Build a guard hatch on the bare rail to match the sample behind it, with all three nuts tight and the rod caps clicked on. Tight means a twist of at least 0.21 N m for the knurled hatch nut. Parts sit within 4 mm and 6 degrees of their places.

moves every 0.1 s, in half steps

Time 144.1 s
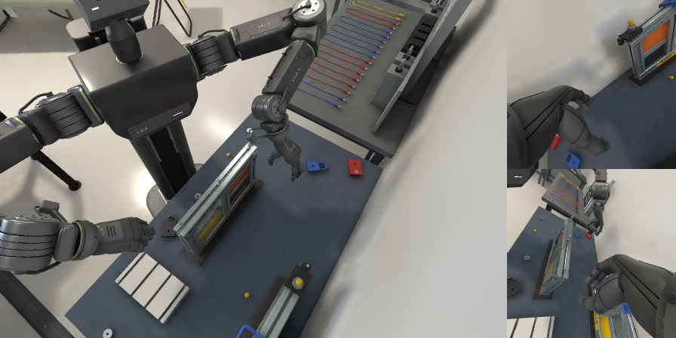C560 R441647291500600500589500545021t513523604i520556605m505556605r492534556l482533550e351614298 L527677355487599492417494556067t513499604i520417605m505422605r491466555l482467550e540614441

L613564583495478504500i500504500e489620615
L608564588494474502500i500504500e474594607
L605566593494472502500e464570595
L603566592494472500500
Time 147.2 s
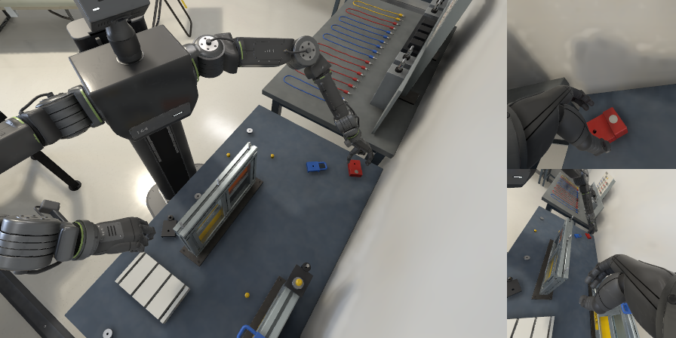C560 R441647291500600500589500545021t513523604i520556605m505556605r492534556l482533550e351614298 L611733399498595469400500506064t513499604i520422605m505422605r491466555l482467550e540645448

L498508501
L496518499
L496526499
L498530499
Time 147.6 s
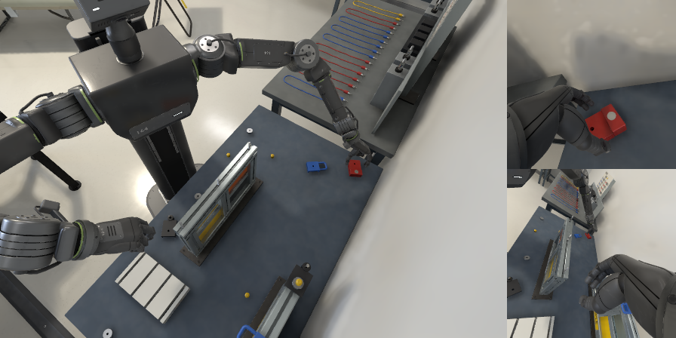C560 R441647291500600500589500545021t513523604i520556605m505556605r492534556l482533550e351614298 L611737399498595469400500506064t513499604i520422605m505422605r491466555l482467550e540647447

L498530501
L498530501
L496520501
L498508501
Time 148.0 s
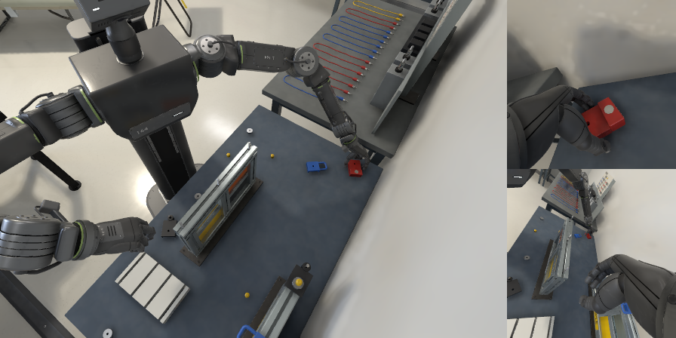C560 R441647291500600500589500545021t513523604i520556605m505556605r492534556l482533550e351614298 L611741399498595469400500506064t513499604i520422605m505422605r491466555l482467550e540651444

L498500499500500500500
hold
hold
L498498501m501501500
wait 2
Lt500497500i500503500m500503500
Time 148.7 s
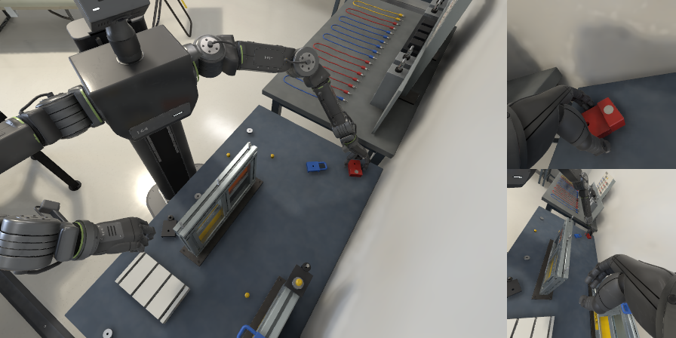C560 R441647291500600500589500545021t513523604i520556605m505556605r492534556l482533550e351614298 L611742399498595469400500506064t513499604i520422605m506422605r491466555l482467550e541651444

Lt500495500i500505500m500505500
Lt500495500i500505500
Lt500495500i500505500m500505500
Lt500495500i500505500m500505500
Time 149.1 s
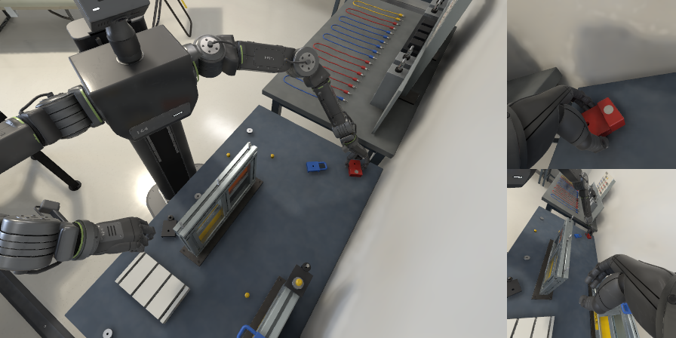C560 R441647291500600500589500545021t513523604i520556605m505556605r492534556l482533550e351614298 L611742399498595469400500506052t513493605i520428605m506428605r491466555l482467550e541651444

Li500505500m500505500
Lt500496500i500505500m500505500
Lt500501500i500505500m500505500
Lt500497500i500501500m500501500
Lt500492500i500502500m499502500r500500499l500500499
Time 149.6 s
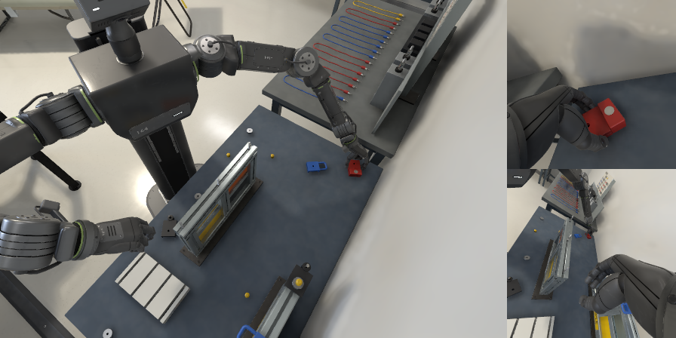C560 R441647291500600500589500545021t513523604i520556605m505556605r492534556l482533550e351614298 L611742399498595469400500506047t513492605i520433605m506433605r491466555l482467550e541651444

Lt501486499i500503500m499503499r500500497l500500498
Lt501486499i500504500m499504499l501500498
L496496501t501487498i500507499m500506498l501500498
L493482498m500507498r500500498l501499498
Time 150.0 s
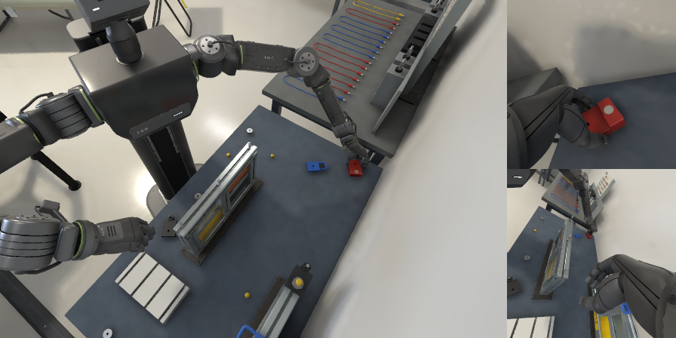C560 R441647291500600500589500545021t513523604i520556605m505556605r492534556l482533550e351614298 L611741399498595469400500506045t513489605i520432605m505432605r492466553l482467548e541651444

L483464492500502500500r500500498
L457448473m500506499r500500498l500500498
L429438455500506500500
L405428437500508500500r500500498l500500498
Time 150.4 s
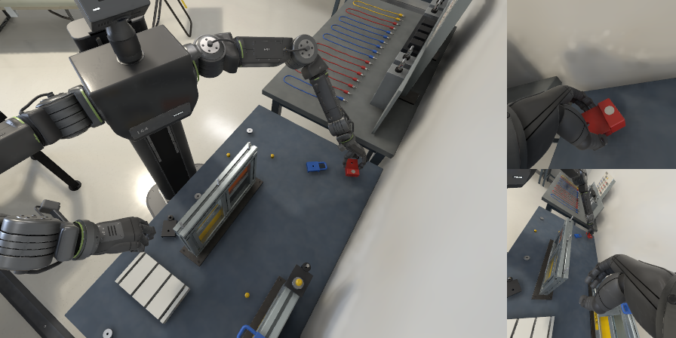C560 R441647291500600500589500545021t513523604i520556605m505556605r492534556l482533550e351614298 L603732394498595470400500508045t513490604i520433605m505432605r492466551l482467546e539646451

L393424428498508501500
L385426422498510501500
L382428421498510501500r500499498l500499498
L380430421501512502500
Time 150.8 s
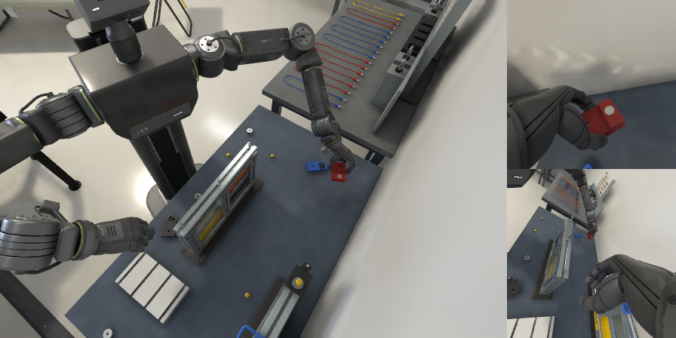C560 R441647291500600500589500545021t513523604i520556605m505556605r492534556l482533550e351614298 L583719380497595469401501513045t513490604i520433605m506432605r492466548l482466544e537642458

L380430420501512502500
L382430419501512502500e511490478
L382430419499512502500e515488465
L382430419499514502500i499506500r500499499
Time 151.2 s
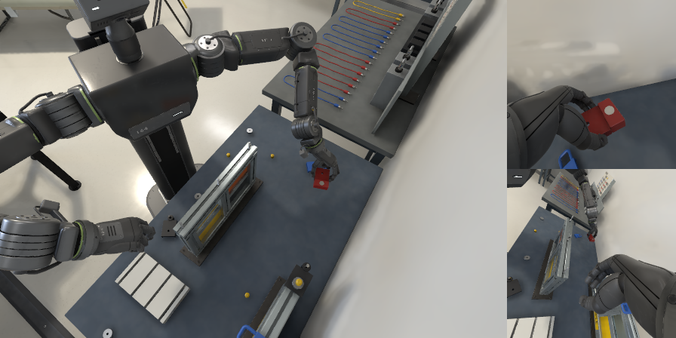C560 R441647291500600500589500545021t513523604i520556605m505556605r492534556l482533550e351614298 L562707365494595469402501520045t513490604i520433605m506432605r492465548l482465543e538640456

L382432419501516502500
L381432417501518502500
L381432417501520502500
L382432419501520502500e519484405
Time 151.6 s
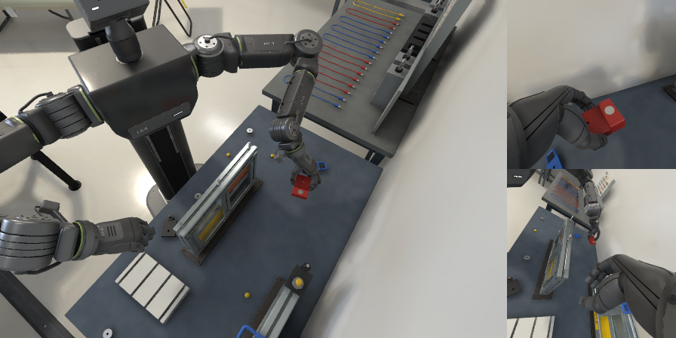C560 R441647291500600500589500545021t513523604i520556605m505556605r492534556l482533550e351614298 L541694350491595471405500530045t513490604i520432606m505432605r492465547l482465543e542639444

L380432421500520500500e516472396
Re502500499 L378434422500520500500e509452385
L377436424500520500500e498426376
L374438429501518502500e482400370
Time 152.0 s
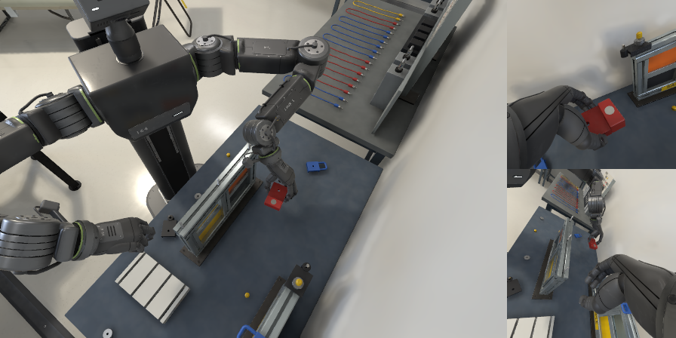C560 R441647291500600500589500545021t513523604i520556605m505556605r492534556l482533550e351614298 L519683336487595472409500542045t513490604i520432606m505432605r492465547l482465543e544631424

L373440434501516502500e461382368
L370442437500514500500e439370372
L367444440500514500500e413364377
L366446444500512500500e391368387
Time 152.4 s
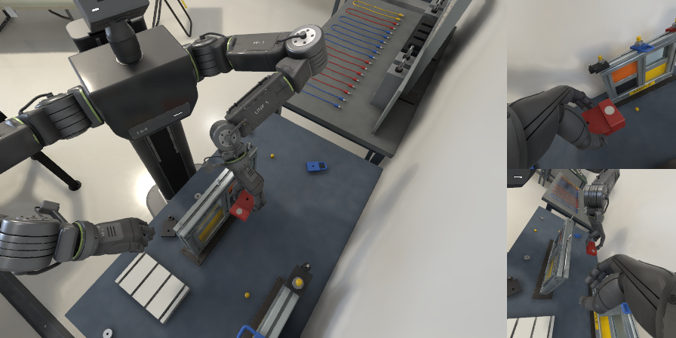C560 R441647291500600500589500545021t513523604i520556605m505556605r492534556l482533550e351614298 L498674325485595473413500549045t513490604i520432606m505432605r492465547l482465543e534609400

L365450447500508500500e376382400
L361456448500506500500e375412409
L361462450500506500500e383448417
L366474452499506502500e397478423
